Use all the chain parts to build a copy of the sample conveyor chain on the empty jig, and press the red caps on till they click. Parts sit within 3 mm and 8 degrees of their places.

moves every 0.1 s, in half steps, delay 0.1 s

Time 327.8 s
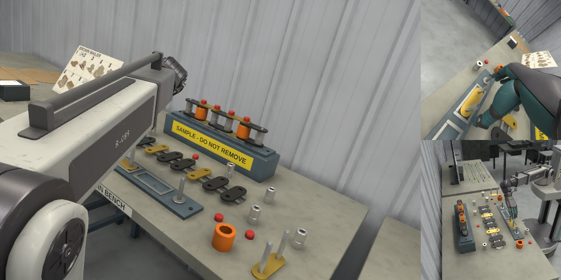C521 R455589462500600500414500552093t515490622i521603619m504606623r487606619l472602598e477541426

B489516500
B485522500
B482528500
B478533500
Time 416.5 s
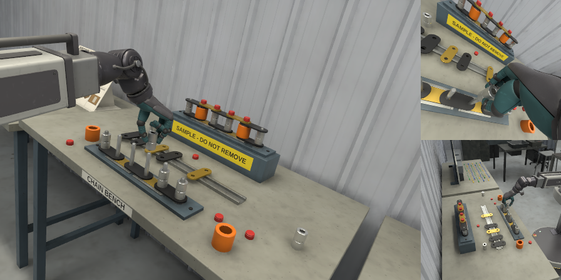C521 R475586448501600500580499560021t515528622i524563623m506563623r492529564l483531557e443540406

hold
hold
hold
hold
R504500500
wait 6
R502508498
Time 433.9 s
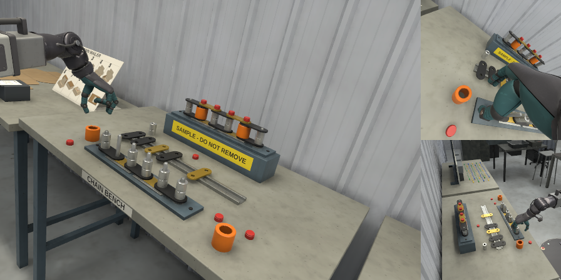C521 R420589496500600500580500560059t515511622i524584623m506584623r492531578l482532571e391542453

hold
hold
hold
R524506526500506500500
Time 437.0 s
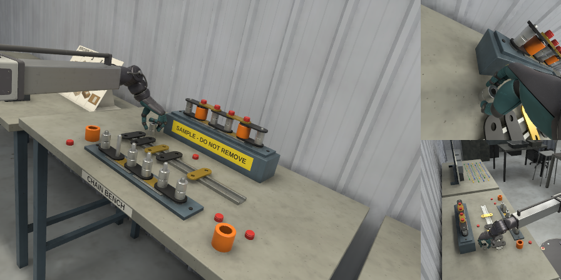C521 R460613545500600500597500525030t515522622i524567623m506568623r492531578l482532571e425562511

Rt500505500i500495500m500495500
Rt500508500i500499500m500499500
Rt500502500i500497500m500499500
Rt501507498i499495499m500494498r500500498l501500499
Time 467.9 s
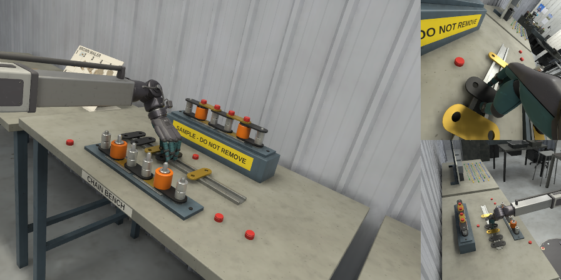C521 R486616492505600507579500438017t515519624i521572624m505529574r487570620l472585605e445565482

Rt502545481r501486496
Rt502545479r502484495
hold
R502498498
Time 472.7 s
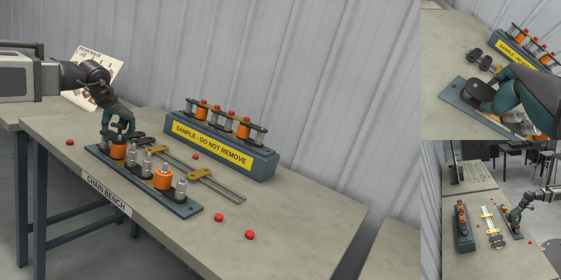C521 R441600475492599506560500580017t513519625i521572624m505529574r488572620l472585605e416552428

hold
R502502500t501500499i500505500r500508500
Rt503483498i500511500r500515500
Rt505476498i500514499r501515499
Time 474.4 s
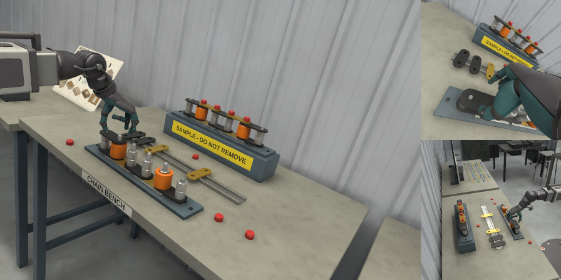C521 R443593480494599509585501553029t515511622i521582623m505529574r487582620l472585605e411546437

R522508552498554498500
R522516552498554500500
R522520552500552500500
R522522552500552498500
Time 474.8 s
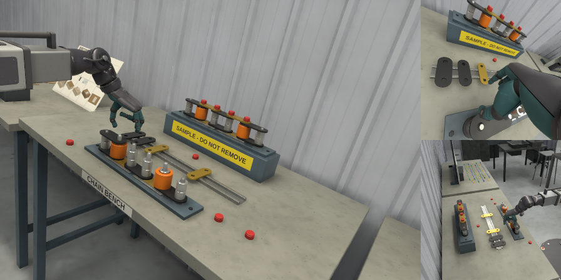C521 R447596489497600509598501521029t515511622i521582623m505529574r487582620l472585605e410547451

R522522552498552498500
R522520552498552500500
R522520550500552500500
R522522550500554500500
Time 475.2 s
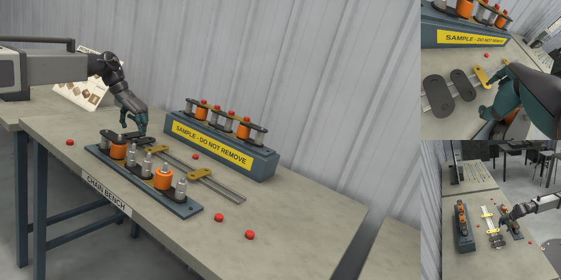C521 R452601502502600509597500477029t515511622i521582623m505529574r487582620l472585605e413552478

R522522550498552500500
R522520550498552500500
R520518544500548500500
R512512528500528500500
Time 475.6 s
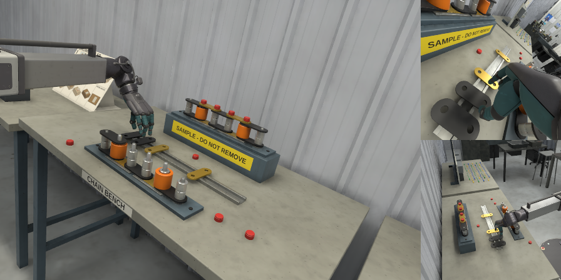C521 R457605513505600507581500441029t515511622i521582623m505529574r487582620l472585605e420556499

hold
hold
R502498498500500500500
hold
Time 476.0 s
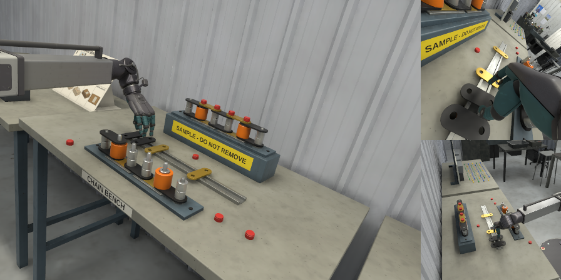C521 R457606514506600507578500438029t515511622i521582623m505529574r487582620l472585605e420556502

hold
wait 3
R506524498
R508548496
R508550496
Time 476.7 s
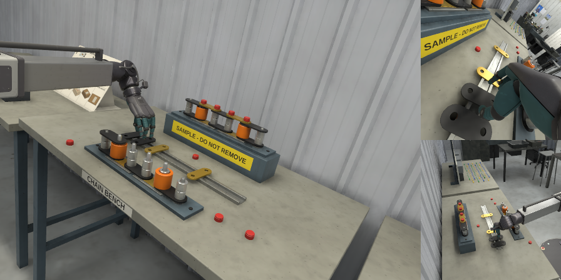C521 R458611514506600507579500438029t515511622i521582623m505529574r487582620l472585605e421561501

R508538496
R506520498
hold
hold
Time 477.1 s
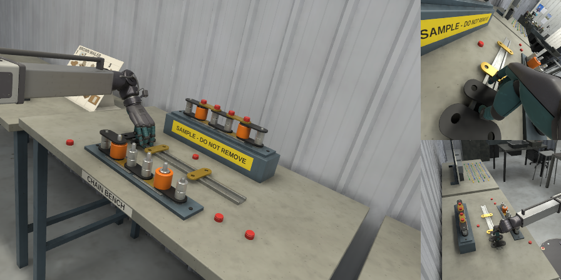C521 R459616513505600507579500438029t515511622i521582623m505529574r487582620l472585605e422565501

Rt501500501
Rt502499501i500493500r500494500
Rt503503500i500486500r500486500
Rt501516500i500486500
Rt499518499
R502500498t498521498i500495499r500495499
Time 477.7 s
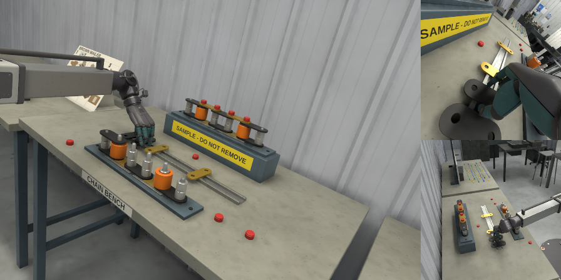C521 R459616513506600507579500438019t517515623i521570624m505529574r487571620l472585605e422565501

Rt497530494r501493498
Rt497536490r501490497
Rt496535490i499491499r502486496
Rt495532490i499487499r502481495
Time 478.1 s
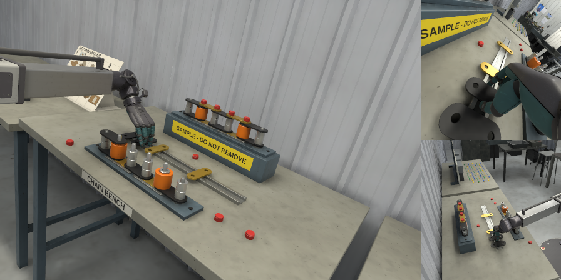C521 R459616513505600507579500438015t516522624i521575624m505529574r487574620l472585605e422565501

Rt495530490i499485498
hold
hold
hold
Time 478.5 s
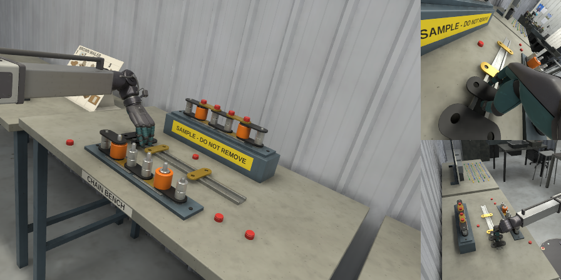C521 R459616513505600507579500438015t514522624i520575624m505529574r487574620l472585605e422565501

R502488500
R502476494500496500500
R506468472500480500500
R510464446500462500500
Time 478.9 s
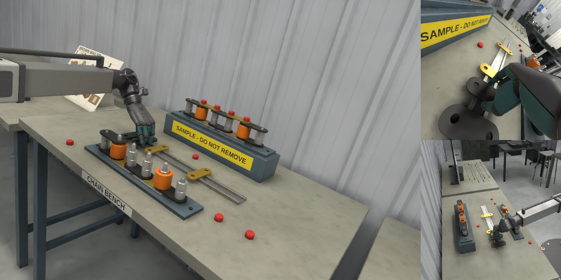C521 R459613512505600507580500441015t513522624i520575624m505529574r487574620l472585605e421562497

R514460428500452500500
R514460422502448500500
R514460420502446500500
R514460422500446500500
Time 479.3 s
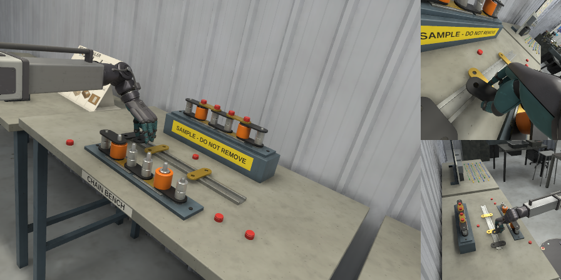C521 R461605497502600509596500473015t513522624i520575624m505529574r487574620l472585605e421554471

R514462422500446500500
R514462422500446500500
R516462422500446500500
R516462422500446500500
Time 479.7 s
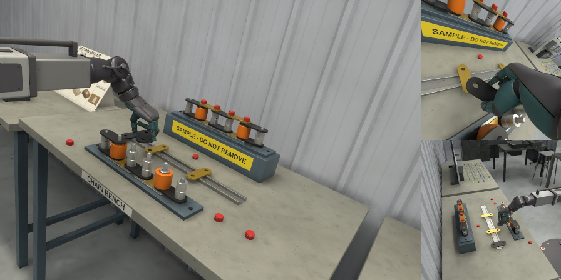C521 R464597480499600508599500514015t513522624i520575624m505529574r487574620l472585605e424548445

R514462422500446500500
R514464422502446500500
R516470420500446500500
R516482424500446500500
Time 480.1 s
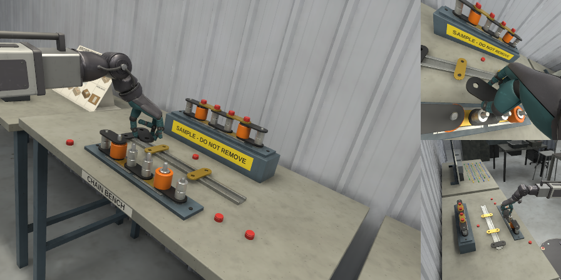C521 R467589463496600508585500553015t513522624i520575624m505529574r487574620l472585605e430542422

R512510444500450500500
R508536466500460500500
R504530484500476502500
R502510496
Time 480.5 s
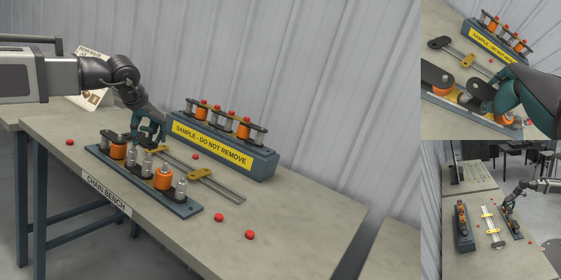C521 R468592452494600506563499577015t513522624i520575624m505529574r487574620l472585605e437545411

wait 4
R502500500
hold
hold
hold
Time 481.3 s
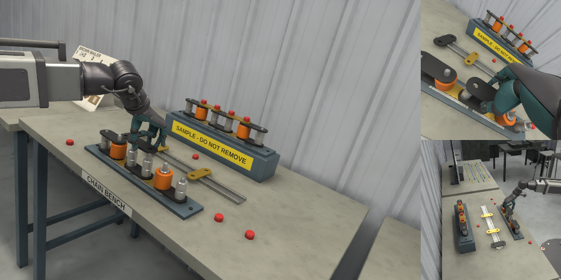C521 R468593452493600506562500578015t513522624i520575624m505529574r487574620l472585605e437546411

R500502502
R500506502
R502508502
R502510502
R502510500
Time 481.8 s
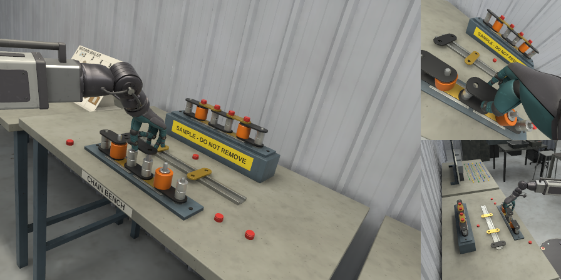C521 R468594453493600506562500578015t513522624i520575624m505529574r487574620l472585605e437547411

R500508500
R500510500
R502512500
R502514500
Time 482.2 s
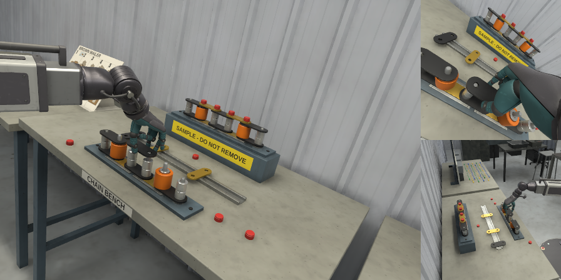C521 R468597453493600506562500578015t513522624i520575624m505529574r487574620l472585605e437549411

R502512500
R502510500
R502508500
R502508500
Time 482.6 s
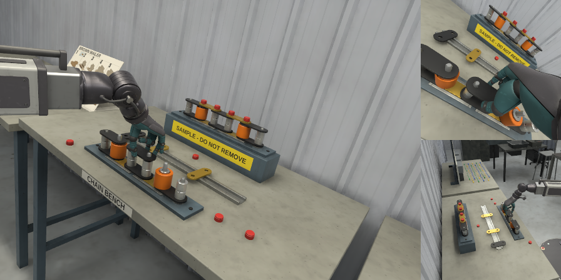C521 R468599453493600506562500578015t513522624i520575624m505529574r487574620l472585605e437551411

R502506500
R502504500
hold
hold
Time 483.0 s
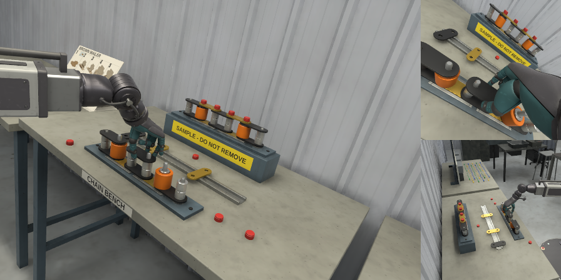C521 R468600453493600506562500578015t513522624i520575624m505529574r487574620l472585605e437552411

Rt503506499i500505500r500502500
Rt506481499i500508500r500515499
Rt509475499i500511500r501516499
Rt510476498i500506500r501516499
Rt500494499i500500499r500501500
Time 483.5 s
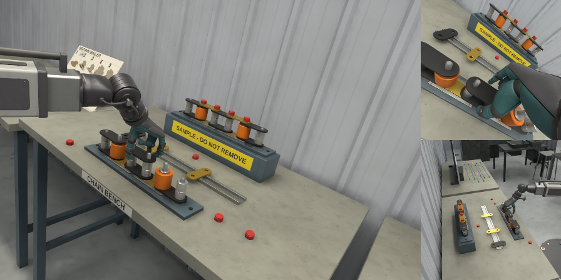C521 R468600453493600506562500578041t521501623i521585623m505529574r488589619l472585605e437552411

Rt495507499i500499500r499494500
R502502500t493511499i500498500r499492500
Rt496508499i500498500r500495500
hold
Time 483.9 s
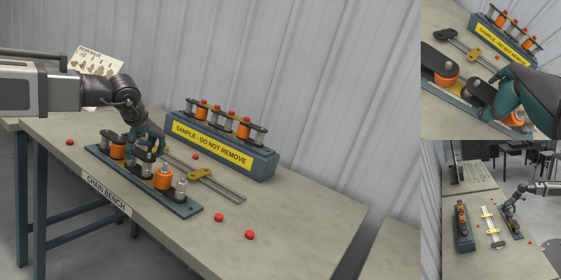C521 R468601453493600506562500578032t516509622i520582623m505529574r487583619l472585605e437552411

Rt499502500
hold
hold
R500464506500518500500
R496432516500538500500
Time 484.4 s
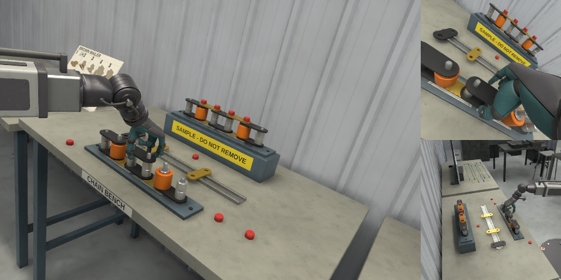C521 R468598453493600507566500575029t515511622i520581623m505529574r488582620l472585605e436550412

R486436544500550500500
R476462576500556500500
R470494596500558500500
R468518602498556500500
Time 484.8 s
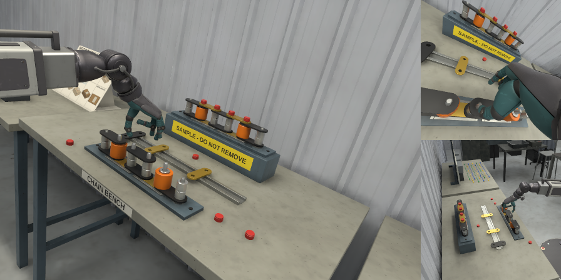C521 R464589467496600509590500543029t515511622i520581623m505529574r488582620l472585605e425542429

R468528602498556500500
R468530600500556498500
R468532600500558498500
R468530600500558500500
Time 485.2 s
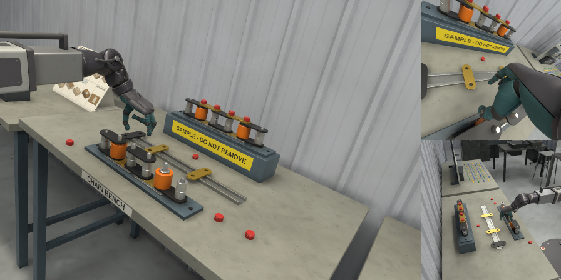C521 R457595489500600509600499502029t515511622i520581623m505529574r488582620l472585605e416547459

R468530600500556502500
R470530600500556502500
R472530596500554500500
R472526588500550500500
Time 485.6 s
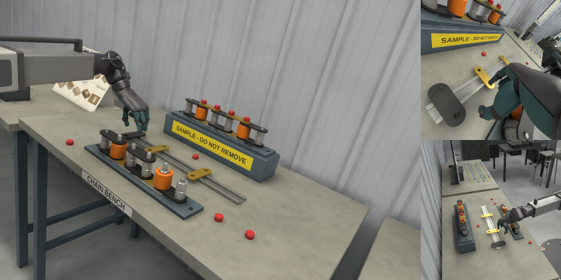C521 R450602511504600508592500460029t515511622i520581623m505529574r488582620l472585605e411553491

R476522576500544500500
R482518562500536502500
R490512536500520502500
hold
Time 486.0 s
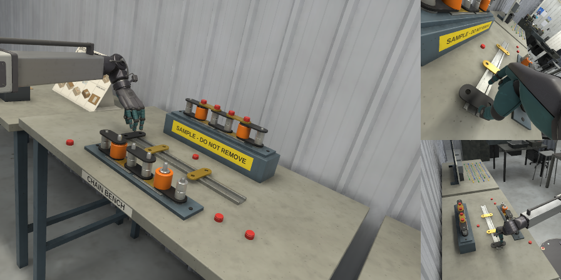C521 R445606524506600506578499438029t515511622i520581623m505529574r488582620l472585605e410556511

hold
hold
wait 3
R504498498
hold
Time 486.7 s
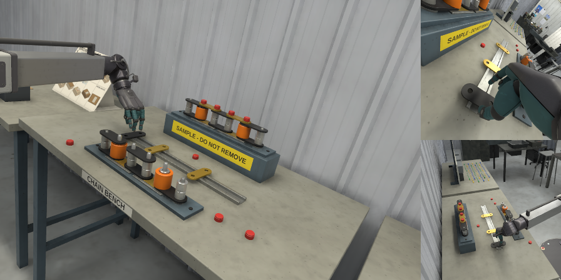C521 R445606524505600506579500438029t515511622i520581623m505529574r488582620l472585605e410556511

hold
hold
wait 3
R500524500
R500548500
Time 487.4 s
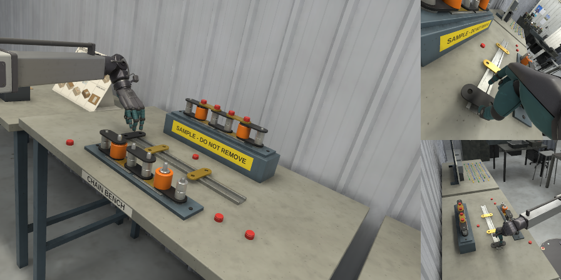C521 R445608524505600506579500438029t515511622i520581623m505529574r488582620l472585605e411558511

R500550500
R502538500502498500500
R502520498
hold
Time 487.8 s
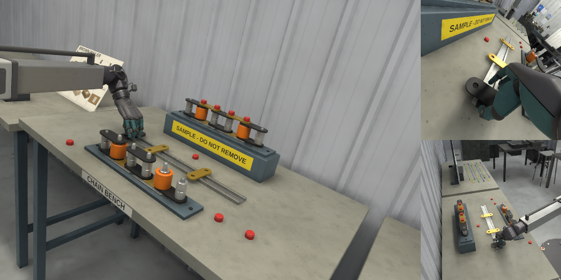C521 R445616524505600507579500439029t515511622i520581623m505529574r488582620l472585605e410565510

hold
hold
Rt500515500i501488500r500486500
Rt500517500
Ri500488500
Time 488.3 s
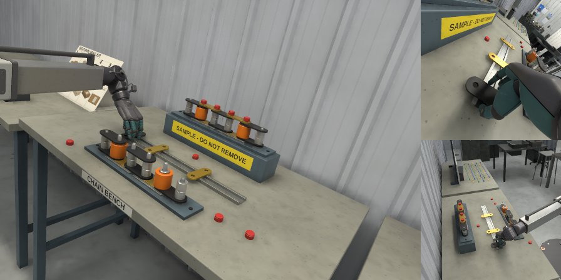C521 R445616524505600507579500439018t515519623i521574623m505529574r487573620l472585605e410565510

Rt500513498i500489499r500493499
Rt500520496i499488499r500489498
Rt501527493i500485498r501486497
Rt501534489r501483496
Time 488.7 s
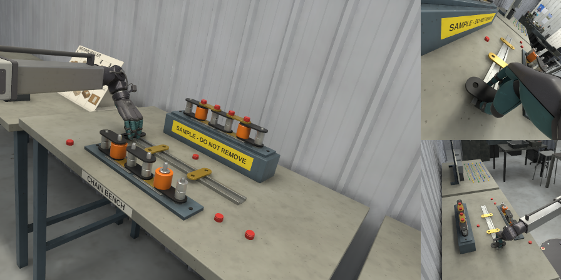C521 R445616524505600507579500439017t515519624i521573624m505529574r487571620l472585605e410565510

Rt502539485r502482494
Rt502543483r502482494
R502500500
hold
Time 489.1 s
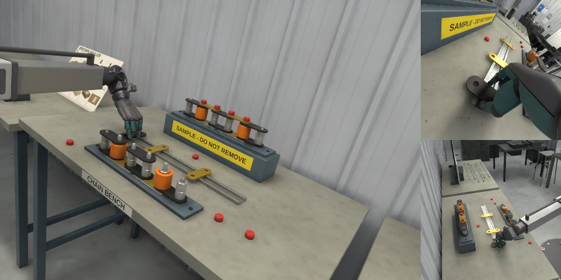C521 R445616524505600507579500439015t517521623i522575624m505529574r487571620l472585605e410565510

hold
R502488500
R504474496500498500500
R514462478500488500500
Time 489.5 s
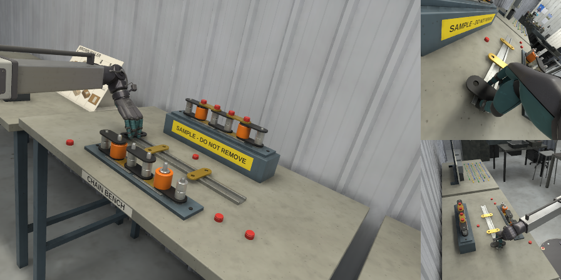C521 R445614524505600507579500439015t517522623i522576624m505529574r487571620l472585605e410563510

R526456456500476500500
R538460430500464500500
R548466412500456500500
R556468400500454500500
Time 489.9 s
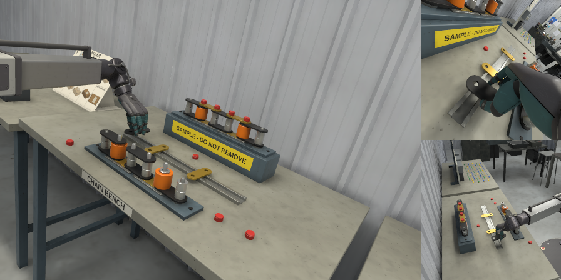C521 R453606510503600508592500461015t517522623i522576624m505529574r487571620l472585605e414556490

R558468398500454500500
R556470398500454498500
R556470398502452498500
R558470398502452500500
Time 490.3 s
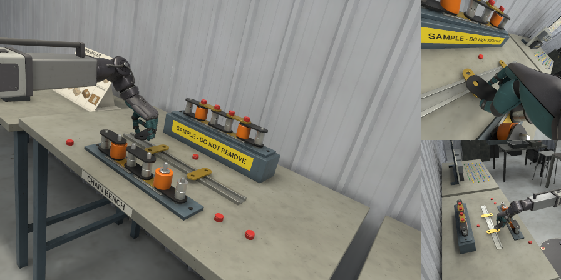C521 R465599488500600509600500496015t517522623i522576624m505529574r487571620l472585605e423551460

R558470396500452500500
R558470398500452500500
R558470398500452500500
R558472398500454498500
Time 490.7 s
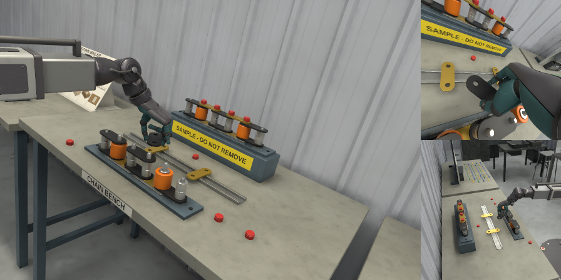C521 R477593466496600509595501532015t517522623i522576624m505529574r487571620l472585605e436545432

R558470398500454498500
R556470398500452500500
R556474402500452500500
R552484410500456500500
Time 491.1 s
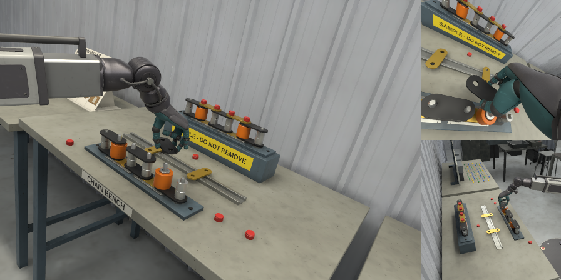C521 R489587444494600508578499563015t517522623i522576624m505529574r487571620l472585605e451541407

R546500420498460500500
R534524444498466500500
R518542470500474500500
R508530488500486500500
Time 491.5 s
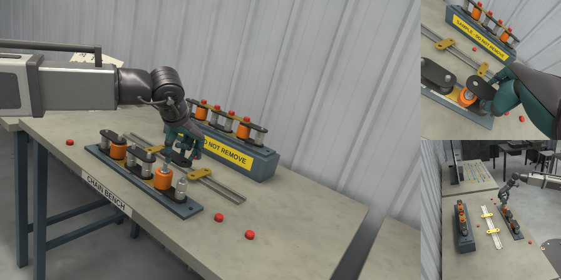C521 R496591431493600506559499581015t517523623i522576624m505529574r487571620l472585605e463544394

R502510498
hold
hold
hold
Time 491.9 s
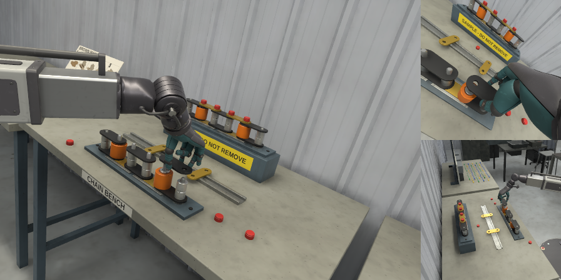C521 R496592431493600506558500582015t517523623i522576624m505529574r487571620l472585605e464545394

hold
hold
R500500502
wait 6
R502502500500494500500
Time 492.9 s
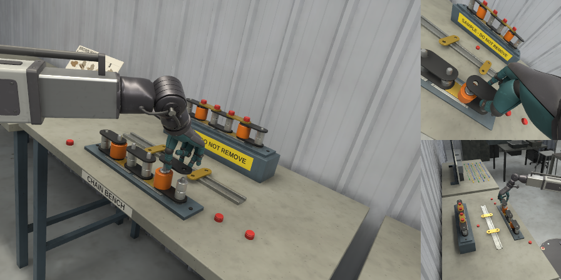C521 R496593431493600506558500582015t517523623i522576624m505529574r487571620l472585605e463545394

R504506500502490500500
R504508500502492500500
R500508500
R500510500
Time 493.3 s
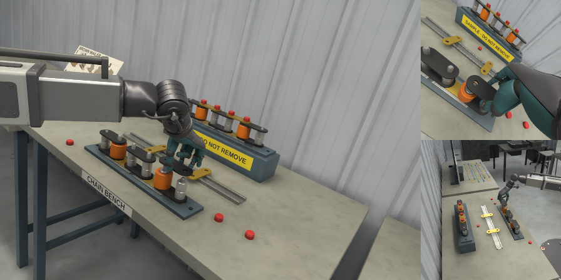C521 R496594431493600506553499585015t517523623i522576624m505529574r487571620l472585605e465547393

R500510502
R500510502
R500512502
R502512500
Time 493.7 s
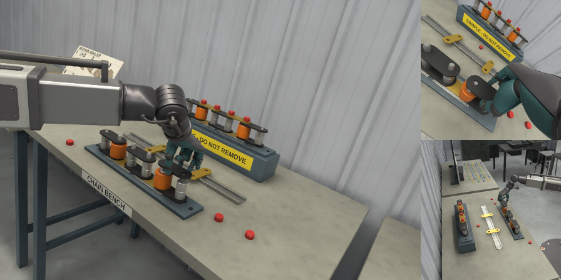C521 R496597431493600506553499585015t517522623i522576624m505529574r487571620l472585605e465549393

R502512500
R500510502
R500510502
R500508500
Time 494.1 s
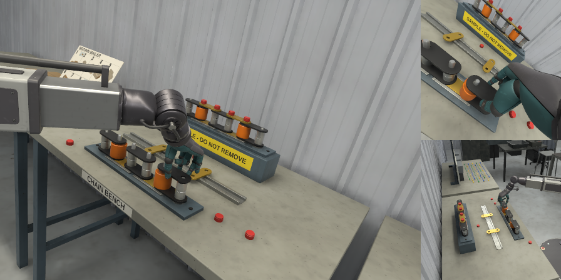C521 R496599431493600506553499585015t517522623i522576624m505529574r487571620l472585605e465551393

R502506500
Rt497507498r500496499
Rt495511496r500494498
Rt494515494r501491497
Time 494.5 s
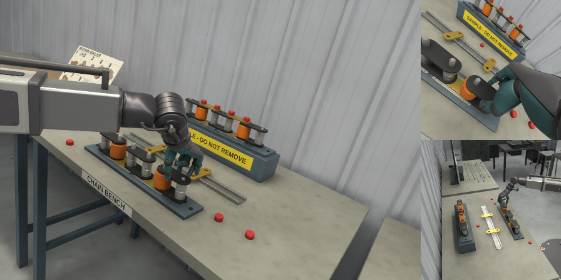C521 R496600431493600506553499585016t517520623i522575624m505529574r487571620l472585605e465552393

R500500500t493521493r501488497
Rt493504497i500505500r500502499
Rt492489499i500508500r500513500
Rt495485500i500509500r501515500
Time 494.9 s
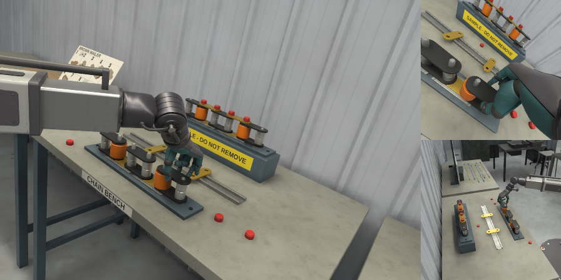C521 R496600431493600506554499584020t511519622i522578624m505529574r487574619l472585605e465552393

Rt503485500r500517500
Rt506494500i500501500r500505500
Rt505502500r500498500
Rt503505500i500501500r500494500
